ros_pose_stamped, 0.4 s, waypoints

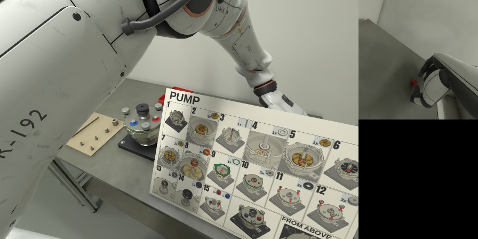R 576 -456 882, -15 2 -99, -46 -89 5, 16, tips 25 40 155, 24 93 157, 9 61 106, -14 57 94, -30 55 85. Camera 136 -216 1321, 76 17 -63, 18 -98 -5
pose: {position: {x: 0.5763, y: -0.4564, z: 0.8822}, orientation: {x: 0.968, y: -0.238, z: -0.074, w: 0.008}}
gripper: {position: 0.0158}
thumb: {thumb_x: 0.0248, thumb_y: 0.0403, thumb_z: 0.1547}
index: {index_x: 0.0244, index_y: 0.0934, index_z: 0.1570}
middle: {middle_x: 0.0086, middle_y: 0.0614, middle_z: 0.1057}
ring: {ring_x: -0.0140, ring_y: 0.0572, ring_z: 0.0935}
little: {little_x: -0.0302, little_y: 0.0555, little_z: 0.0850}

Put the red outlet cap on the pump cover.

pose: {position: {x: 0.5747, y: -0.4555, z: 0.8582}, orientation: {x: 0.968, y: -0.238, z: -0.074, w: 0.008}}
gripper: {position: 0.0162}
thumb: {thumb_x: 0.0238, thumb_y: 0.0403, thumb_z: 0.1547}
index: {index_x: 0.0243, index_y: 0.0934, index_z: 0.1570}
middle: {middle_x: 0.0085, middle_y: 0.0615, middle_z: 0.1059}
little: {little_x: -0.0302, little_y: 0.0555, little_z: 0.0854}
